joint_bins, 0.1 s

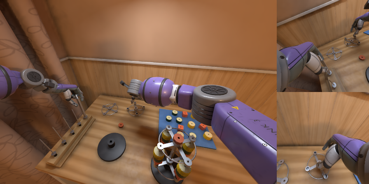R joints 93 8 -98 63 -136 66 -65, 647 18 104, 22 30 -93, 80 -60 0, 34, tips 15 13 125, 15 80 126, 6 44 75, -10 40 66. L joints -49 121 39 83 131 -31 -10, 542 329 171, -6 -25 -97, -98 22 0, 16, tips 15 -25 124, 15 -69 125, 6 -44 74, -10 -41 66. Torso joints 519. Base. Camera 115 0 533, 82 0 -57, 0 -100 0

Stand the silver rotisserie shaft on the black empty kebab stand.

128 128 128 128 128 128 128 91 128 128 128 128 128 128 128 128 128 128 128 128 128 128 128 128 128 128 128 40 128 126 128 128 129 128 128 128 128 128 128 128 128 128 128 128
